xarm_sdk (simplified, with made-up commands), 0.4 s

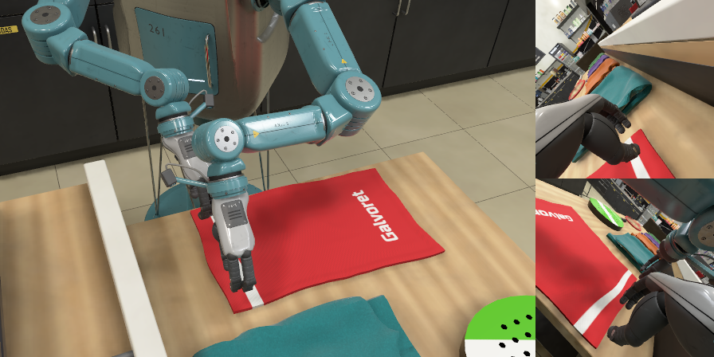R 480 227 837, 2 2 -100, 63 77 3, 43, tips 15 18 124, 21 76 125, 4 76 125. L 615 356 838, 2 2 -100, -71 -70 -3, 31, tips 15 -24 124, 21 -70 125, 4 -70 125. Camera 1163 611 1561, -71 -26 -65, -38 93 4
right.set_servo_cartesian([479.9, 226.7, 836.8, 178.1, 0.3, 140.6])
right.set_gripper_position(383)
right.move_thumb(15.0, 17.8, 124.1)
right.move_index(21.1, 75.9, 125.2)
right.move_middle(4.2, 76.1, 125.2)
left.set_servo_cartesian([615.0, 355.9, 837.6, -178.1, 0.1, -45.3])
left.set_gripper_position(273)
left.move_thumb(15.1, -24.2, 124.3)
left.move_index(21.1, -70.0, 125.2)
left.move_middle(4.2, -70.1, 125.2)

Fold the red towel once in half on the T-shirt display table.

right.set_servo_cartesian([479.6, 229.3, 805.3, 179.1, 0.1, 140.7])
right.set_gripper_position(382)
right.move_thumb(14.6, 17.4, 123.8)
right.move_index(21.1, 76.0, 125.2)
right.move_middle(4.2, 76.1, 124.9)
left.set_servo_cartesian([612.6, 356.9, 806.1, -178.1, 0.1, -45.3])
left.set_gripper_position(276)
left.move_thumb(15.2, -23.8, 124.3)
left.move_index(21.0, -70.7, 125.5)
left.move_middle(4.2, -70.5, 125.2)
